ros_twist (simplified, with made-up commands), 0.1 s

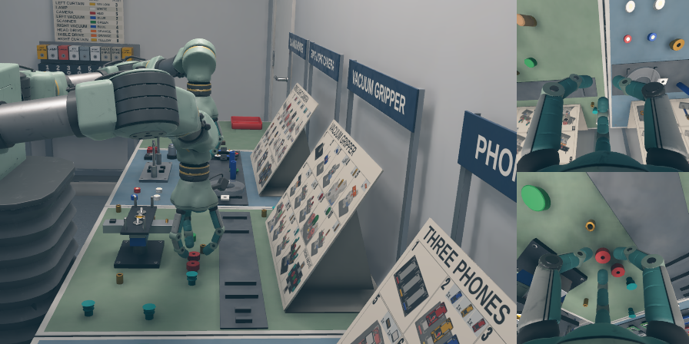R 468 4 35, 0 0 -100, 34 -94 0, 37, tips 0 -26 146, 23 13 147, -23 13 147. L 467 325 149, 0 0 -100, -44 90 0, 35, tips 0 25 147, 23 -13 146, -22 -13 146. Base. Camera 504 -1087 523, 8 96 -28, 100 -7 4

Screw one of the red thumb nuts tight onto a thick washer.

right_twist: {linear: {x: -0.001, y: 0.002, z: -0.013}, angular: {x: 0.00, y: 0.00, z: 0.00}}
right_gripper: {position: 0.036}
right_thumb: {thumb_x: 0.000, thumb_y: 0.000, thumb_z: 0.000}
right_index: {index_x: 0.000, index_y: 0.000, index_z: 0.000}
right_middle: {middle_x: 0.000, middle_y: 0.000, middle_z: 0.000}
left_twist: {linear: {x: 0.000, y: 0.000, z: 0.000}, angular: {x: 0.00, y: 0.00, z: 0.00}}
left_gripper: {position: 0.036}
left_thumb: {thumb_x: 0.000, thumb_y: 0.000, thumb_z: 0.000}
left_index: {index_x: 0.000, index_y: 0.000, index_z: 0.000}
left_middle: {middle_x: 0.000, middle_y: 0.000, middle_z: 0.000}
cmd_vel: {linear: {x: 0.000, y: 0.000}, angular: {z: 0.00}}
